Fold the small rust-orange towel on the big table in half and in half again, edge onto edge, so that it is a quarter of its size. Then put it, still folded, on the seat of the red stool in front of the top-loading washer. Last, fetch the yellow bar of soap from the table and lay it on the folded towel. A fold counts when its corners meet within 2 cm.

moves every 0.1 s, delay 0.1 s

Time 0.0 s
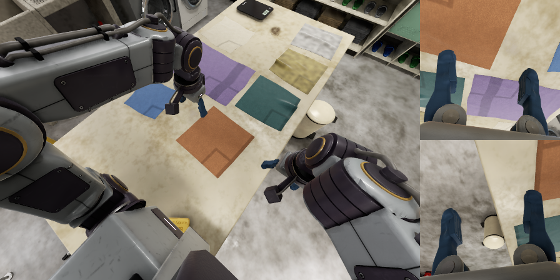C569 R547600262500600500422500562072e542529200 L487596314500600500422500563072e450525261 E539569

hold
B499504499
B496514497
B492529495
B488543492
B486553490
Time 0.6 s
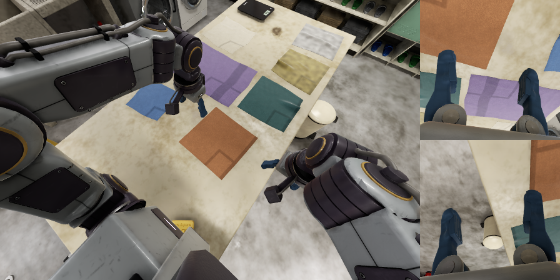C569 R547600262500600500422500562072e542529200 L487596314500600500422500563072e449525262 E539569

B485559489
B484560489
B484558489
B486551490
B489541492
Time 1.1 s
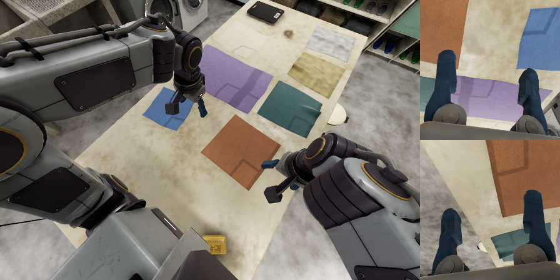C569 R547600262500600500422500562072e543529200 L487596314500600500422500563072e450525261 E539569

B493528495
B497514497
hold
hold
hold
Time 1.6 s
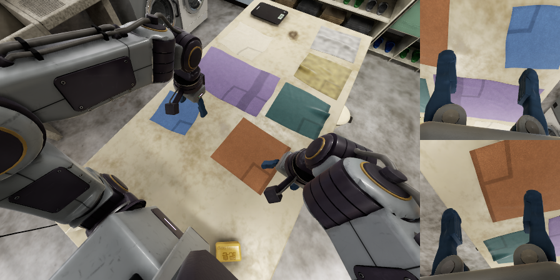C569 R547600262500600500422500562072e542529200 L487596314500600500422500563072e449525262 E539569

hold
hold
hold
E499500
E486500
E459500
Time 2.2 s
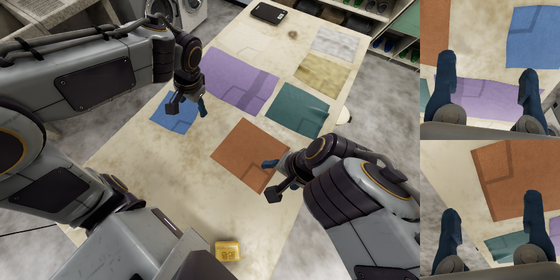C569 R547600262500600500421500562072e543529200 L486596314500600500421500562072e449525261 E538569

E424500
E395500
E382500
E388500
E414500
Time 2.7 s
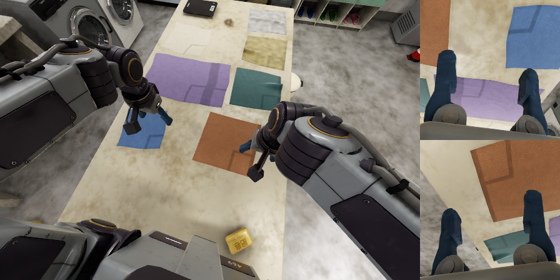C569 R526600282500600500401500512072e555529227 L448596296500600500401500513072e443525231 E507569

hold
hold
hold
hold
hold
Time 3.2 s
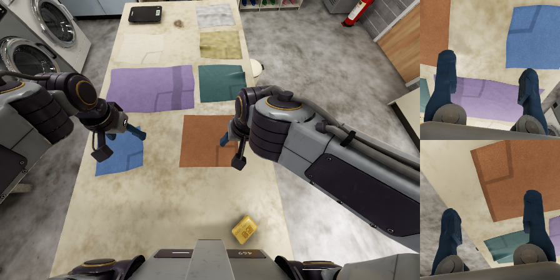C569 R520600285500600500400500500072e555529234 L441596289500600500400500500072e444525224 E500569

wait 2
R501503503500495500460 L504504503500505500460
R502507506500489500460 L508508505500511500460
R503511510500483500460 L513512509500517500460
R503513512500479500460 L515514511500521500460
R503514514500477500464 L517516512500523500462
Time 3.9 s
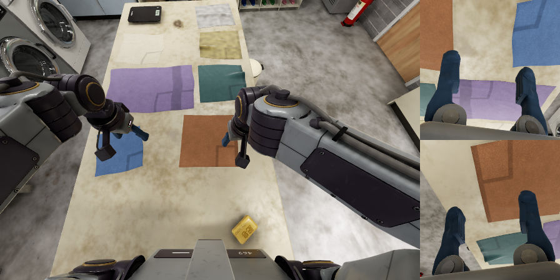C569 R521603288500600500401500484053e554530236 L444600291500600500401500516056e446526228 E500569

R503515514500476500500 L517517512500524500500
R503515514500475500500 L518517512500525500500
R504515514501475500500 L518517512500525500500
R504515515501475500500 L518517512501525500500
R504515515501475500500 L518517512501525499500
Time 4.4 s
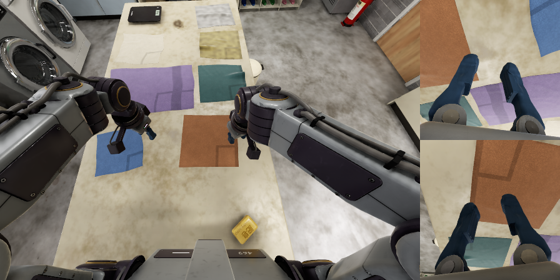C569 R522609294500600500413500451026e551532240 L452607296500600500413500549026e451529234 E500569

R503515514500475500500 L518518512500525499500
R503515514500475500500 L518518512500525500500
R504516514500475500500 L518517513500525500500
R504516515501475500500 L518517513501525500500
R504516514501475500500 L518517513501525500500
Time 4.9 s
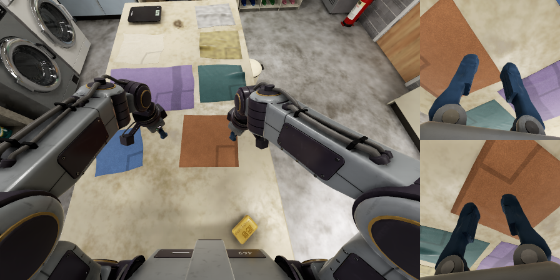C569 R524616299500600499436500423026e548536245 L459614301500600499436500577026e455534241 E500569

R503515514501475500500 L518518512500524500500
R503515514500475500500 L518518512500524500500
R503515515500475500500 L518518512500524499500
R504515515500475500500 L518517512501525499500
R504516514500475500500 L518518512501525499500
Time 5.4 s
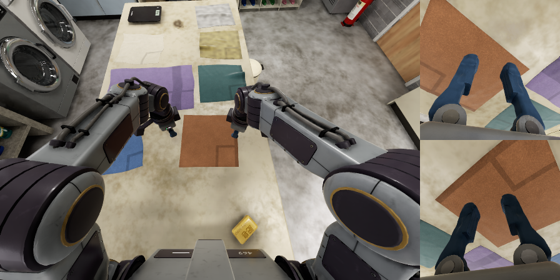C569 R525622306500600500467500406026e545541249 L466621306500600500466500594026e460540248 E500569

R504521514500476501500 L518523512500525500500
R503528513500477501500 L517530512500524500500e508521518
R503539511501481500500 L514540510500520500500e505524520
R502547508501486500500 L510548507501514500500e502525520
R501548504501491500500 L505548503501508500500e500524518
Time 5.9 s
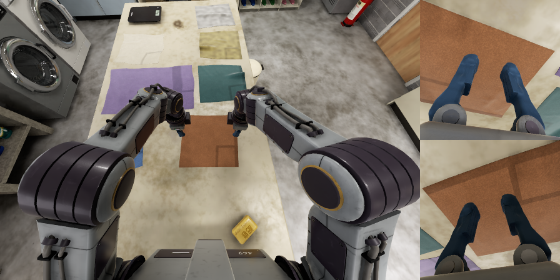C569 R527634311500600499497499400026e542549256 L473634311500600499497501600026e463549255 E500569

R501542502 L502542501e498521515
R500527500 L501527501
R500514500 L500514500
hold
L500501500500500500500
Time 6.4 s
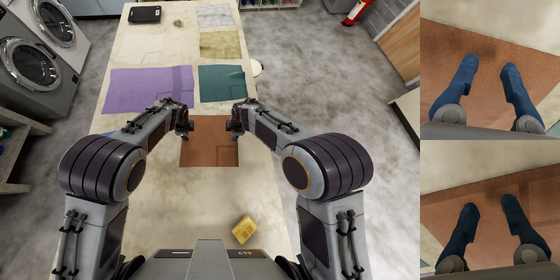C569 R527645311500600500501500400026e541554260 L474645311500600500500500600026e462554259 E500569

hold
hold
hold
R499501499 L499501499
R499503499 L499503499
R499505498500501500500 L499505498
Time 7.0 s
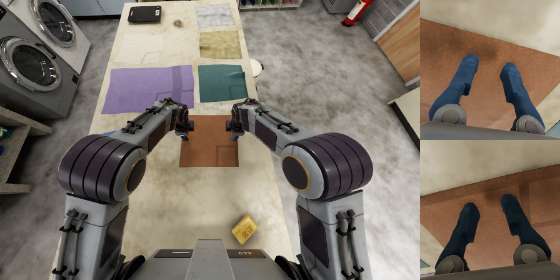C569 R527646311500600500500500400026e541554260 L473646311500600500500500600026e462554259 E500569

R499506497 L499506498
R499506497 L499506498
R499506497 L499506498
R499506497500501500500 L499506498500501500500
R500506497 L500506498e496501502
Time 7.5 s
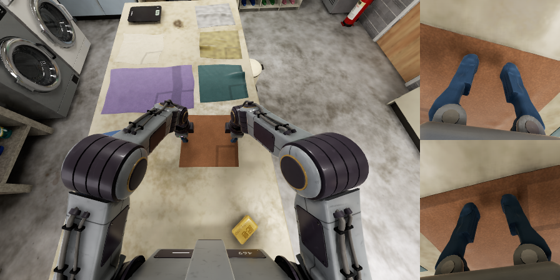C569 R526648310500600500499500400026e541555260 L473648310500600500500500600026e463555260 E500569

R500506497 L500506498e495502503
R500506498 L500506499
R500506499 L500506500
R500506500 L500506500
R500506500 L500506500
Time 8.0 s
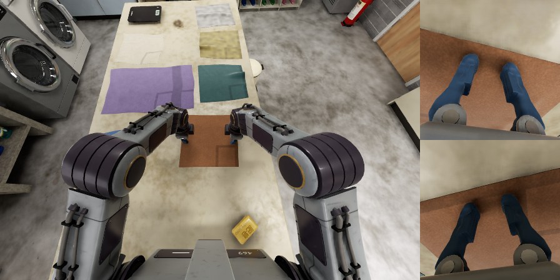C569 R526651309500600500499500400026e541556261 L473651310500600500501500600026e461557261 E500569

R500506500 L499506500
R500500500 L500500500
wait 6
R500501500 L500501500
R500503500 L500503500
R500505500 L500505500
R500505500500500500474 L500506500500500500474
R500504500 L500505500
